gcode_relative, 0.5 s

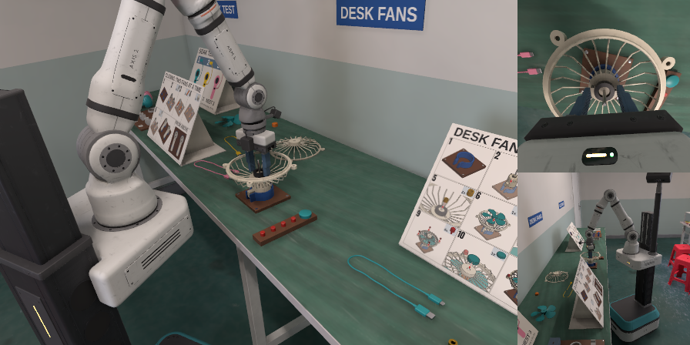R 404 -172 98, 0 0 -100, -23 -97 0, 48. Base. Camera -437 -687 603, 75 46 -46, 47 -87 -11

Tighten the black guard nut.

G91 G1 X0.2 Y-0.9 Z-0.3 A0.0 B0.0 C27.0 S48.4
